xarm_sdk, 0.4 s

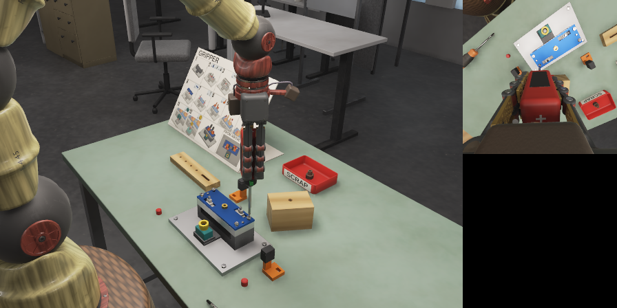R 496 -15 230, 1 0 -100, 62 79 0, 41. Camera -100 -562 735, 60 61 -51, 71 -70 0
arm.set_servo_cartesian([496.2, -15.1, 230.3, 180.0, 0.4, 141.8])
arm.set_gripper_position(266)

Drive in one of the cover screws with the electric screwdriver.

arm.set_servo_cartesian([494.8, -15.2, 218.0, 179.8, 0.4, 141.8])
arm.set_gripper_position(201)
